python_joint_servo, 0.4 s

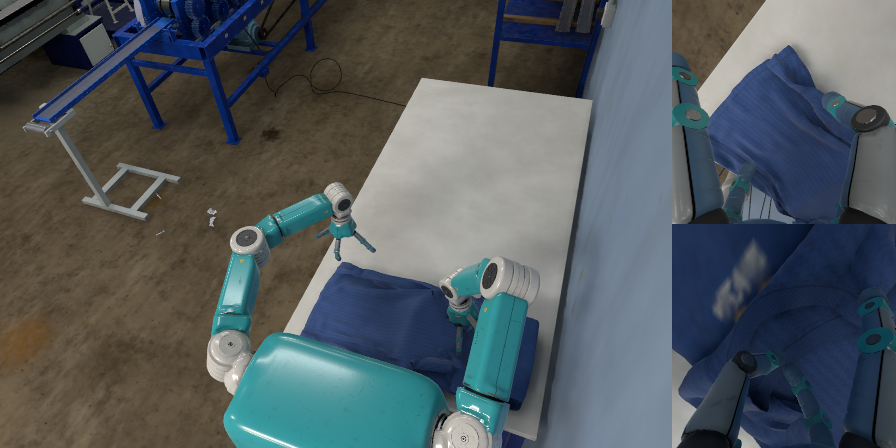R joints 118 29 -140 97 -56 43 150, 458 -201 101, 0 -20 -98, 2 98 -20, 3, tips 0 -8 123, 84 0 117, 0 8 123, -90 0 114. L joints 84 41 -71 64 -90 91 39, 581 217 198, 0 0 -100, 100 -2 0, 92, tips 0 53 124, 95 0 109, 0 -52 123, -95 0 109. Torso joints 466. Base. Camera -335 -261 1425, 59 32 -74, 37 -92 -11
right.servo_j([2.058, 0.506, -2.439, 1.687, -0.984, 0.757, 2.620])
right.gripper.move(0.003)
right.move_thumb(0.000, -0.008, 0.123)
right.move_index(0.084, 0.000, 0.117)
right.move_middle(0.000, 0.008, 0.123)
right.move_ring(-0.090, 0.000, 0.114)
left.servo_j([1.471, 0.714, -1.232, 1.120, -1.563, 1.593, 0.677])
left.gripper.move(0.092)
left.move_thumb(0.000, 0.053, 0.124)
left.move_index(0.095, 0.000, 0.109)
left.move_middle(0.000, -0.052, 0.123)
left.move_ring(-0.095, 0.000, 0.109)
torso.move(0.466)
base.move(0.000, 0.000, 0.000)

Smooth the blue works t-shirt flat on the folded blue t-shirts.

right.servo_j([2.018, 0.485, -2.454, 1.668, -1.001, 0.723, 2.631])
right.gripper.move(0.004)
right.move_ring(-0.093, 0.000, 0.112)
left.move_index(0.097, 0.000, 0.108)
left.move_ring(-0.097, 0.000, 0.108)
